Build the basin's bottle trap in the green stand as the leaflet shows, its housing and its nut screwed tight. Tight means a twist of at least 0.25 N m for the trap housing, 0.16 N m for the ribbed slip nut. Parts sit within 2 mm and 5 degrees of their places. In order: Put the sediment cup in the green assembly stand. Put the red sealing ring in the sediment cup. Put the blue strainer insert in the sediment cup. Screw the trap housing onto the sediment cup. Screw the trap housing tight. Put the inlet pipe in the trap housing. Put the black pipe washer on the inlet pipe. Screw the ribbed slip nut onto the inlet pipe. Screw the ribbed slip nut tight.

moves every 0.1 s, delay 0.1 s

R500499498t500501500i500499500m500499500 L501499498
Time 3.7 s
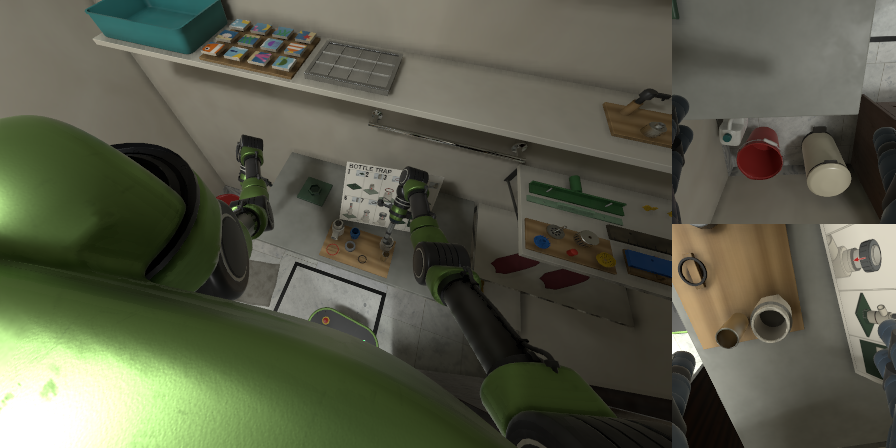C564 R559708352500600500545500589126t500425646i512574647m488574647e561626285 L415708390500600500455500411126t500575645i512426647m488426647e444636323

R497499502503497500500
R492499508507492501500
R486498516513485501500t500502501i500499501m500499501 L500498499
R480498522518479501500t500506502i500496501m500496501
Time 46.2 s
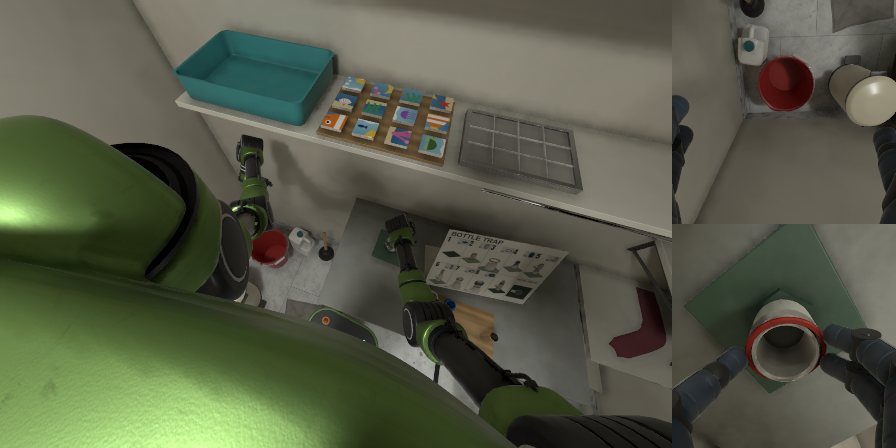C564 R569734346496600498420496441053t500465645i512536647m488534647e556647255 L416708390500600499455500411126t500575645i512426647m488426647e444636323

hold
Rt500496500i500504500m500505500
Rt500494500m500506500
hold
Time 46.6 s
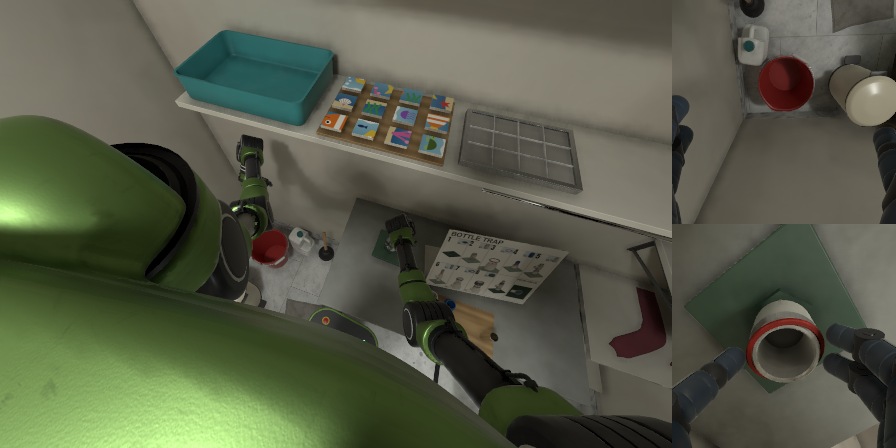C564 R569734346496600498420496441061t500461645i512539647m488538647e556647255 L416708390500600499455500411126t500575645i512426647m488426647e444636323

hold
R500499499499500500500t500497500i500503500m500503500
R499500500495499495500
R498501500491498488500t500498500
R497501501488497484500
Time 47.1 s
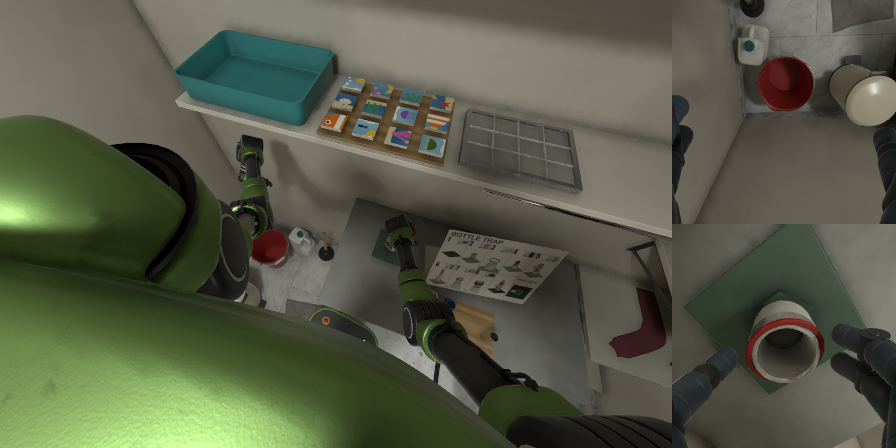C564 R569734346499600495420496440068t500457645i512542647m488542647e555645259 L416707390500600499455500411126t500575645i512426647m488426647e444636323

R497500501488497483500
R497499500491498488500
hold
R500499498499499498500
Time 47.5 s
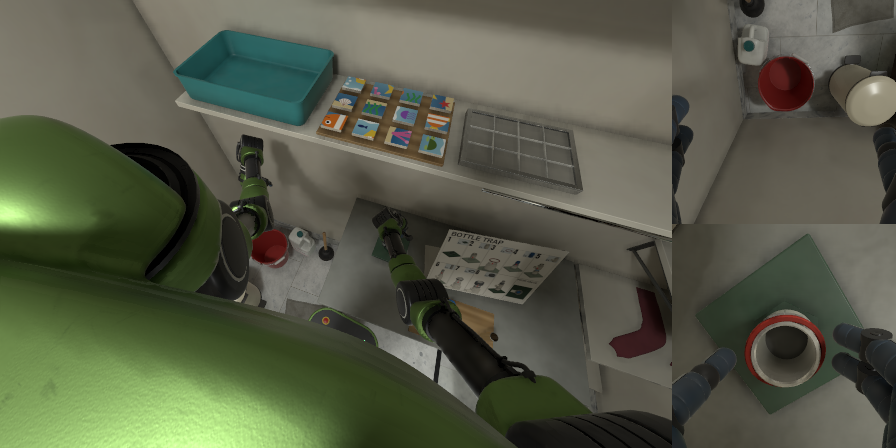C564 R568735346516597483422502438069t500456645i512543647m488542647e552640268 L416708390500600499455499411126t500575645i512426647m488426647e444636323

hold
hold
hold
R501496499501505500500
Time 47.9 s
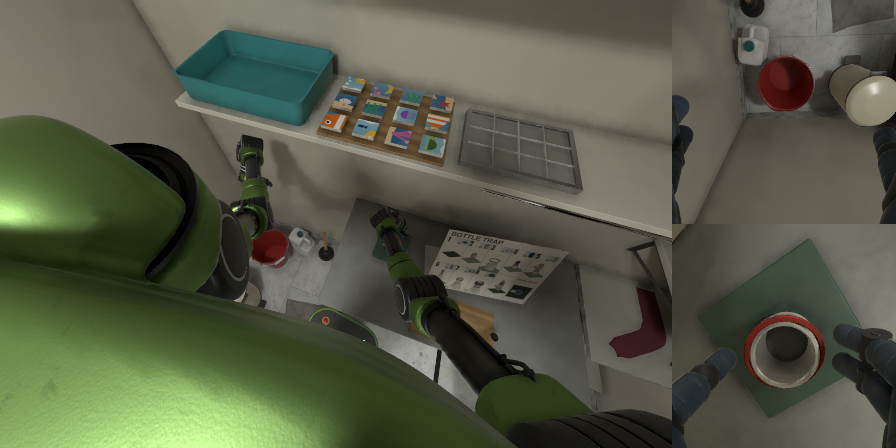C564 R568735346518597482422503437069t500456645i512543647m488542647e551639269 L416707390500600499455500411126t500575645i512426647m488426647e444636323

R501492499502511500500
R501489499505521501500
R501488498507528502500
R501488498508534503500
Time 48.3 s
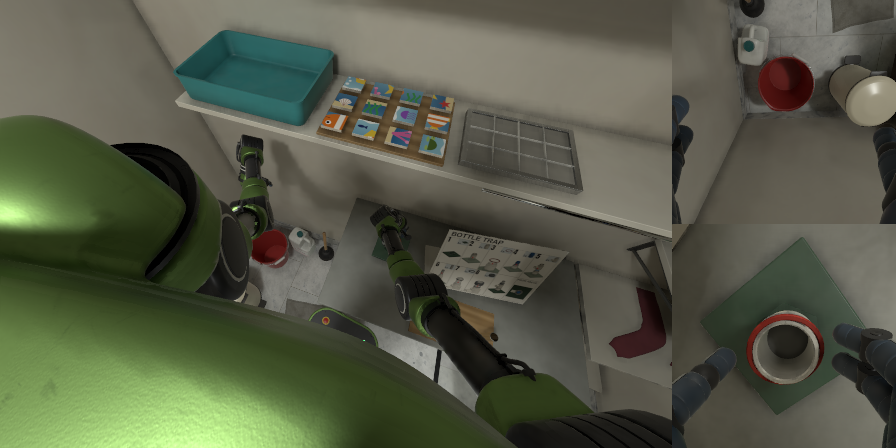C564 R568733346515597483415504447069t500456645i512543647m488542647e551639269 L416708390500600499455499411126t500575645i512426647m488426647e444636323

R502490497508537503500t500504500i500496500m500496500
R502493498508539503500t500503500i500498500m500498500
R502496497508539503500t500507499i500495499m500495499
R501498498509539503500t500505500i500495500m500495500
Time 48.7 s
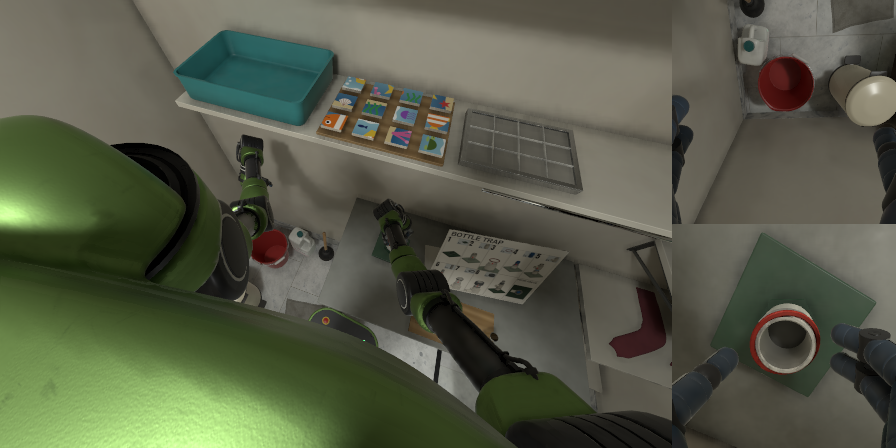C564 R568730346506599488401504487065t500459645i512541647m488540647e552637272 L416708390500600499455500411126t500575645i512426647m488426647e444636323

R501499497508537503500t500508500i500491500m500491500
R501499497507532503500t500511500i500488500m500488500
R501498498505524502500t500502500i500499500m500499500
R501498498503514501500t500506499i500496499m500496499
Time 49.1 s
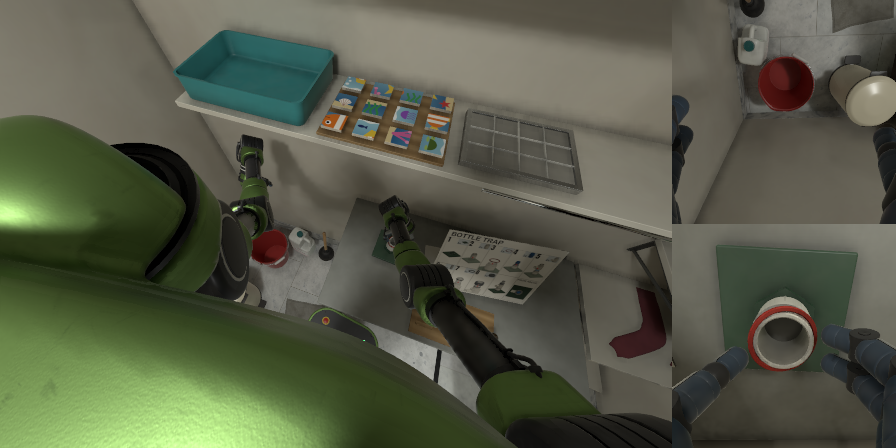C564 R568730346499600498405500531048t500467645i512533647m488532647e554635275 L416708390500600499455500411126t500575645i512426647m488426647e444636323

Rt500501500i500499500m500499500
R500499498t500505499i500495499m500495499
Rt500502500i500498500m500498500
hold
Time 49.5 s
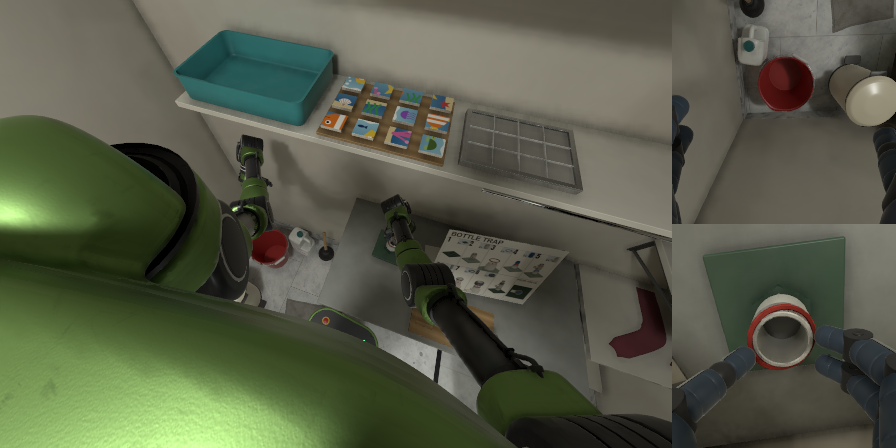C564 R568729346498600500410498543041t500471645i512529646m488529646e555635275 L416708390500600499455500411126t500575645i512426647m488426647e444636323

Rt500505500i500496500m500496500
Rt500500501i500499500m500500501
Rt500504500i500496500m500496500
R501500498t500501500i500499500m500499500
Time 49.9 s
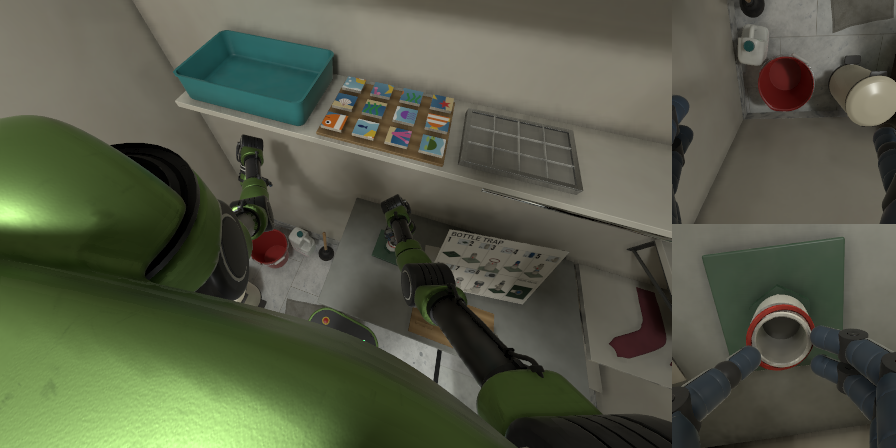C564 R568729346498600500409498542035t500474645i512526646m488526647e555635275 L416708390500600499455500411126t500575645i512426647m488426647e444636323

R501502497t500499500m500499500
R501504497
R501504497
R501503498
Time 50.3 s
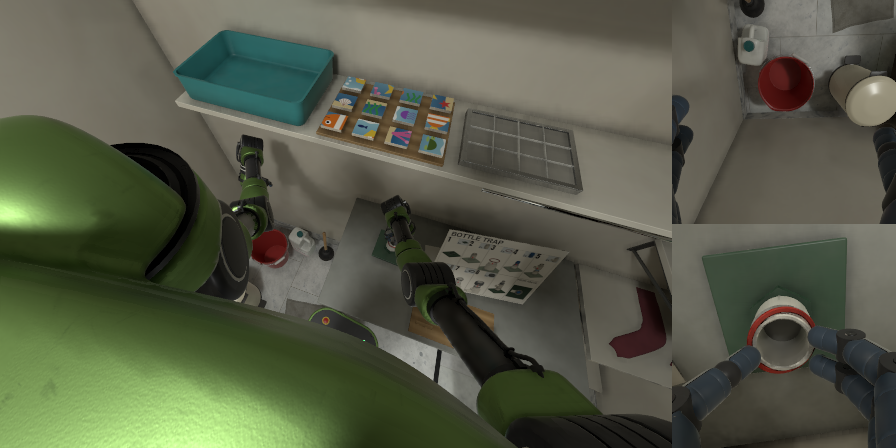C564 R568731346498600500409498542034t500474645i512525646m488525646e555635276 L416708390500600499455500411126t500575645i512426647m488426647e444636323

R501503498
R501503498t500497500i500503500m500502500
R500502498
R500502498t500494500i500505500m500505500
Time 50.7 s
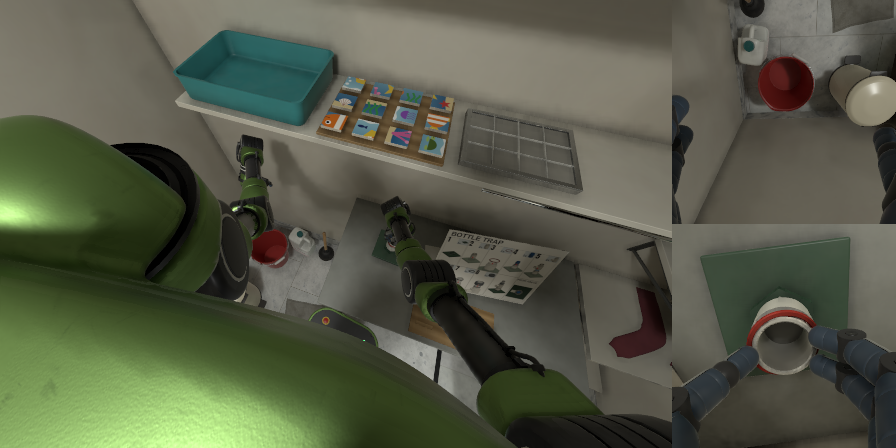C564 R569732346498600500409498542038t500472645i512527646m488527646e555633277 L416708390500600499455500411126t500575645i512426647m488426647e444636323

R500502498t500496500
R501502498t500495500i500505500m500506500
R501502498
R501502498
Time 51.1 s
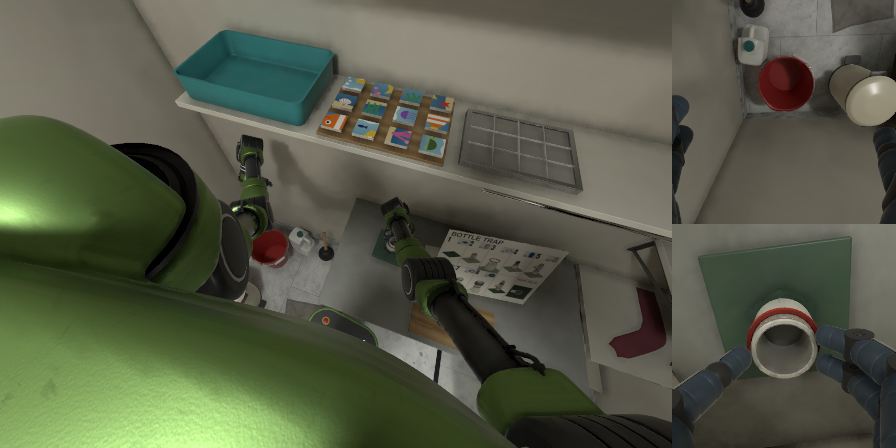C564 R569733346498600500409498542047t500467645i512531646m488531647e555633278 L416708390500600499455500411126t500575645i512426647m488426647e444636323

hold
hold
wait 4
R500498497
hold
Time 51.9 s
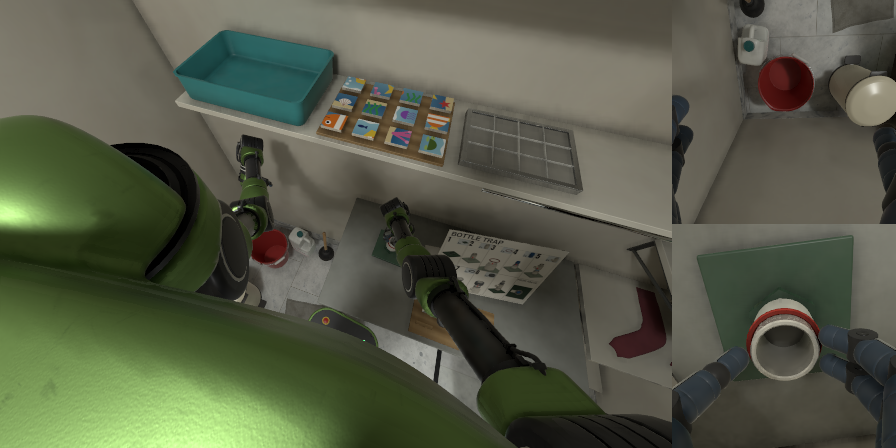C564 R569734346498600500409498542050t500466645i512533646m488533646e555631279 L416708390500600499455500411126t500575645i512426647m488426647e444636323

hold
hold
hold
Rt500491500i500509500m500509500
Rt500489500i500512500m500511500
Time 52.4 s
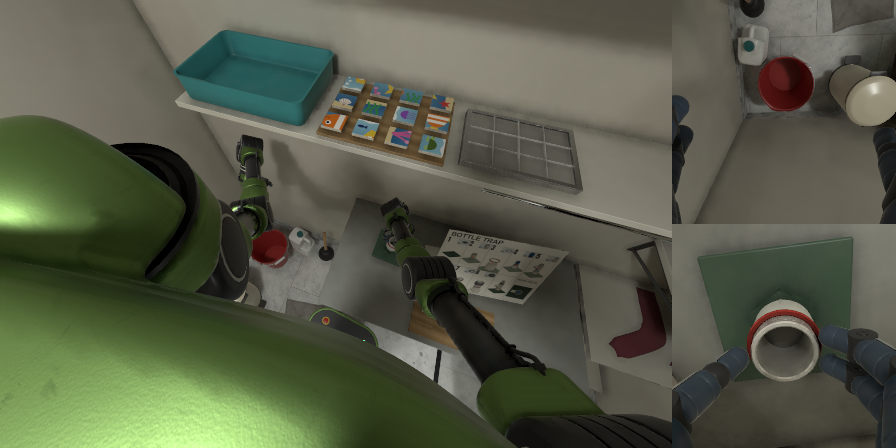C564 R568734345498600500409498542051t500466645i512533646m488533646e555632279 L416708390500600499455500411126t500575645i512426647m488426647e444636323

R500498498
R501495497
R505488492
R511481485500501500500
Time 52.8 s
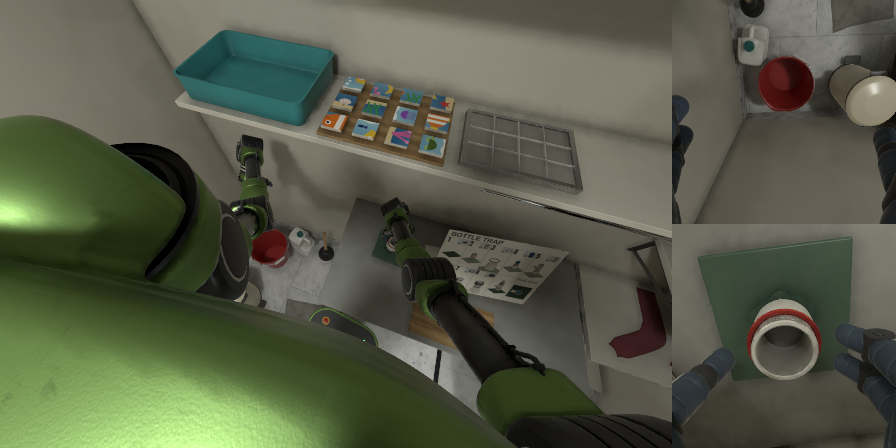C564 R569733345498600500409498542072t500455645i512544646m488544647e555633278 L416708390500600499455499411126t500575645i512426647m488426647e444636323

R520479472
R528479461501500500500
R534483452500497500500
R538487448500495500500t500501500i500499500m500499500
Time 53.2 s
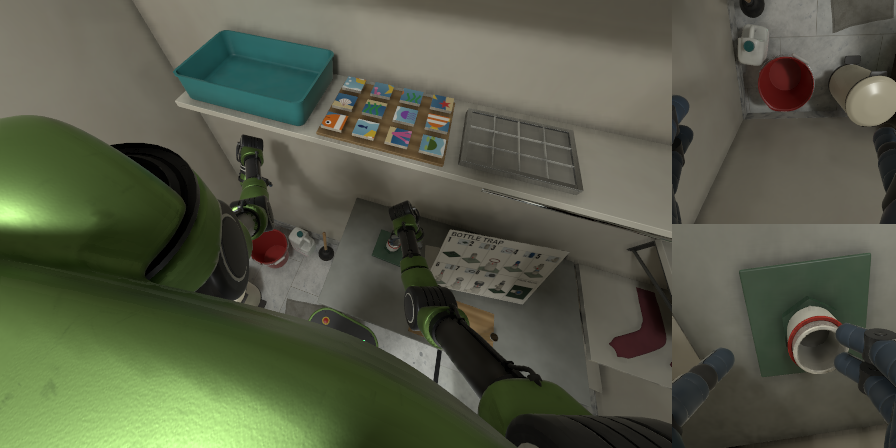C564 R575726336498600501410498543072t500455645i512544646m488544646e557643263 L416708390500600499455499411126t500575645i512426647m488426647e444636323

R540491446500491500500
R540493446500488500500
R541495446500484500500t500504500i500497500m500497500
R540497446500482500500t500503500i500496500m500497500
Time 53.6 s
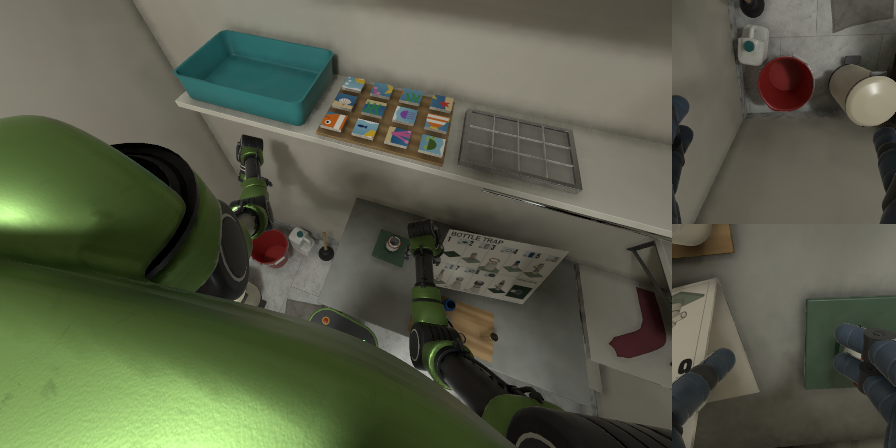C564 R589723319497600501405497532071t500456645i512544646m488543646e559652242 L415708390500600499455500411126t500575645i512426647m488426647e444636323

R538500448500480499500t500504500m500497500
R535501452500478499500t500502500i500497500m500497500
R532503457500477499500t500504500
R530504460500477499500t500501500i500498500m500498500
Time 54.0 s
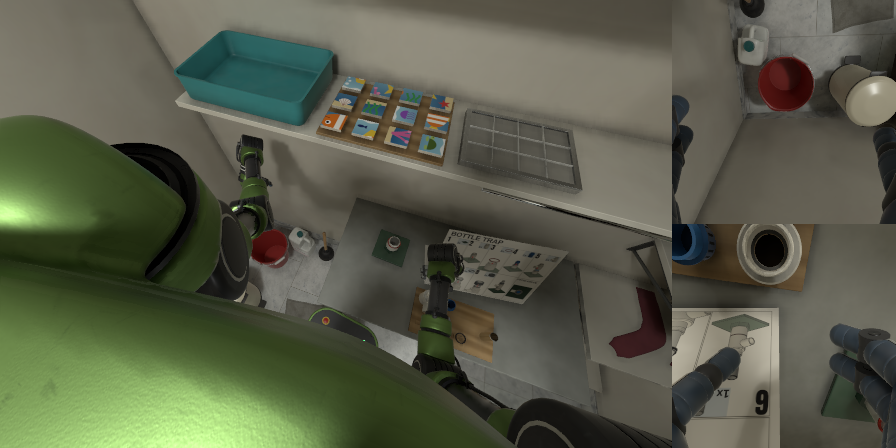C564 R603723300497600500400497505063t500460645i512540646m488540647e557655221 L415707390500600499455500411126t500575645i512426647m488426647e444635324

R527505463500477499500t500504500i500497500m500497500
R525507466500477499500t500500501i500499500m500499500
R523509468500477499500
R522510470501477499500t500499500
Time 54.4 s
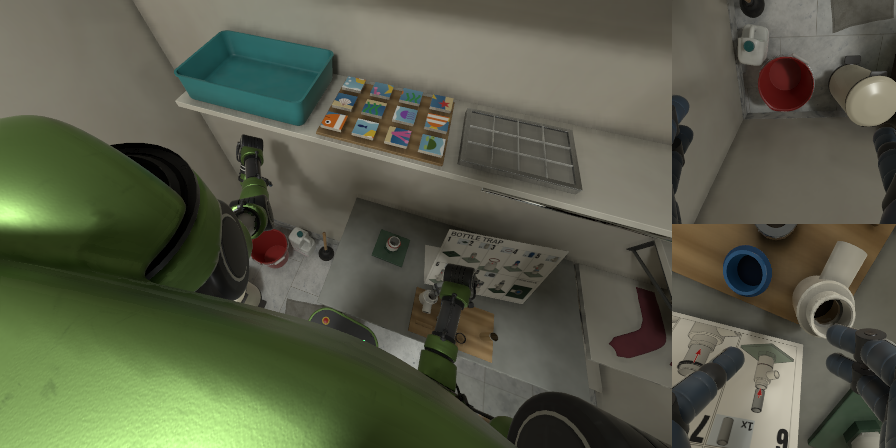C564 R612725288497600499403497477059t500462646i512538646m488538647e552655212 L415708390500600499455500411126t500575645i512426647m488426647e444635324

R520514472501478500500
R518516475500479500500
R514519481500482499500
R510519487500486499500
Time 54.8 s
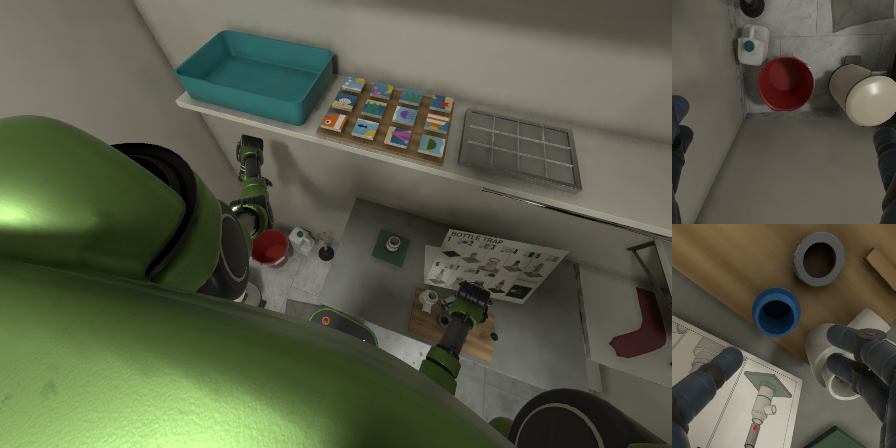C564 R617730281497600498410497456060t500461645i512538646m488538647e549655209 L416707390500600499455500411126t500575645i512426647m488426647e444635324

R506513493
R503507496
hold
R500500498500499500500
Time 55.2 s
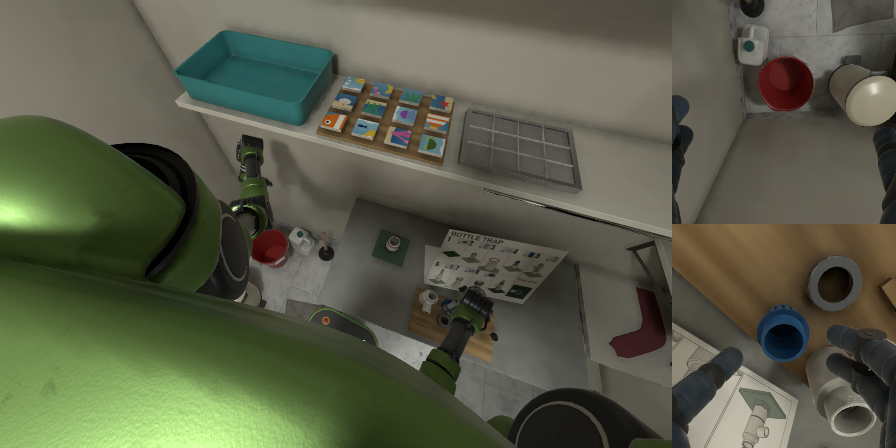C564 R619734278498600498415497448060t500461645i512538646m488538647e548654210 L415708390500600499455500411126t500575645i512426647m488426647e444635324

hold
hold
R500500499
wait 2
R500501500
hold
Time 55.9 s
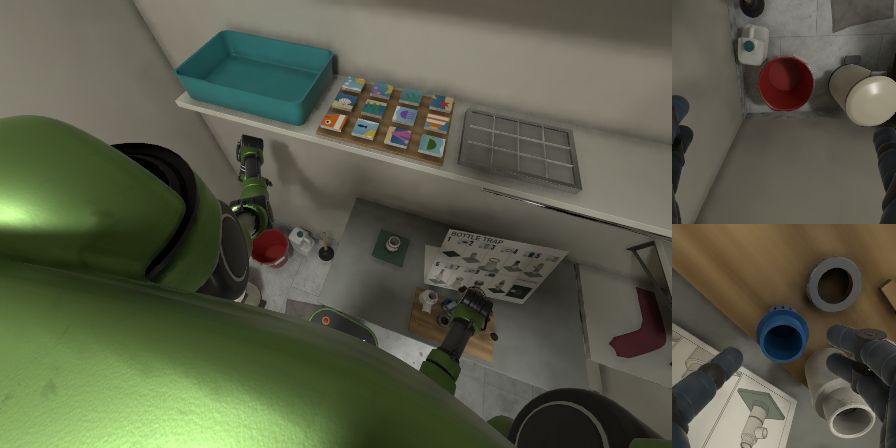C564 R619734278498600498415497447060t500461645i512538646m488538647e548654210 L416708390500600499455499411126t500575645i512426647m488426647e444635324

R500501500
hold
hold
R501506499
R501512499
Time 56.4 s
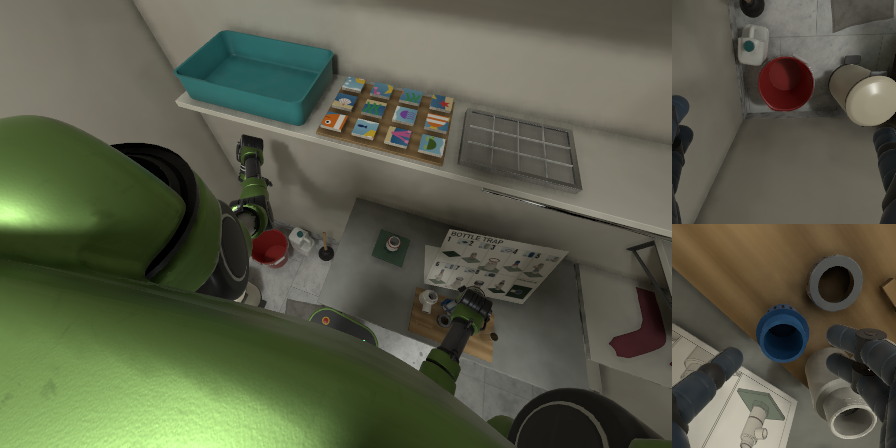C564 R619735279498600498415497447060t500461645i512538646m488538647e549655210 L416708390500600499455500411126t500575645i512426647m488426647e444635324

R501516499
R501516499
R501512499
R500508499
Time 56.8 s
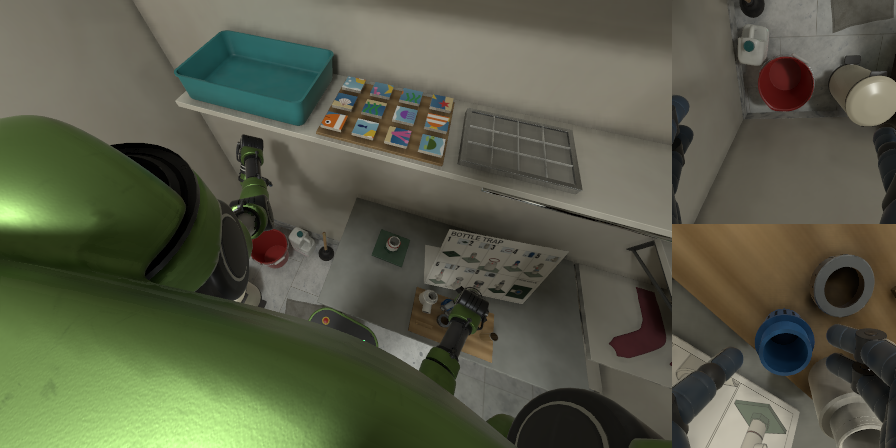C564 R619740279498600498415497447060t500461645i512538646m488538647e550655211 L416708390500600499455500411126t500575645i512426647m488426647e444635324

R500504499
hold
hold
Rt500504500i500496500m500496500
Rt500512500i500488500m500488500
